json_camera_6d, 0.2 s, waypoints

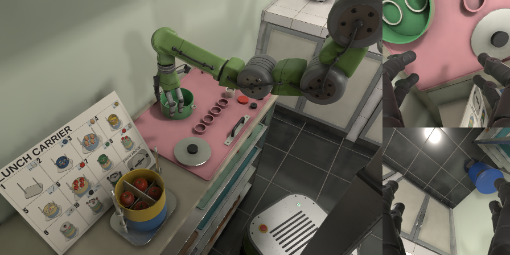R 676 -379 1281, 0 70 72, -99 8 -8, 126, tips 18 -74 147, 18 74 147, -18 74 147, -18 -74 147. L -82 -88 1069, 0 70 71, 52 61 -60, 84, tips 18 51 147, 18 -49 147, -18 -50 147, -18 49 147. Base. Camera 859, 0 -69 -72
{"right": {"position": [0.676, -0.379, 1.281], "rotation": [0.118, 0.714, -0.690, -0.993, 0.082, -0.084], "gripper": 0.126, "thumb": [0.018, -0.074, 0.147], "index": [0.018, 0.074, 0.147], "middle": [-0.018, 0.074, 0.147], "ring": [-0.018, -0.074, 0.147]}, "left": {"position": [-0.082, -0.088, 1.069], "rotation": [0.856, -0.368, 0.364, 0.518, 0.609, -0.601], "gripper": 0.084, "thumb": [0.018, 0.051, 0.147], "index": [0.018, -0.049, 0.147], "middle": [-0.018, -0.050, 0.147], "ring": [-0.018, 0.049, 0.147]}, "base": [0.000, 0.000, 0.000]}

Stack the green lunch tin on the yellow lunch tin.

{"right": {"position": [0.676, -0.379, 1.281], "rotation": [0.117, 0.714, -0.690, -0.993, 0.082, -0.085], "gripper": 0.126, "thumb": [0.018, -0.074, 0.147], "index": [0.018, 0.074, 0.147], "middle": [-0.018, 0.074, 0.147], "ring": [-0.018, -0.074, 0.147]}, "left": {"position": [-0.070, -0.115, 1.117], "rotation": [0.923, -0.275, 0.270, 0.385, 0.662, -0.642], "gripper": 0.115, "thumb": [0.018, 0.068, 0.147], "index": [0.018, -0.068, 0.146], "middle": [-0.018, -0.069, 0.146], "ring": [-0.018, 0.068, 0.147]}, "base": [0.000, 0.000, 0.000]}
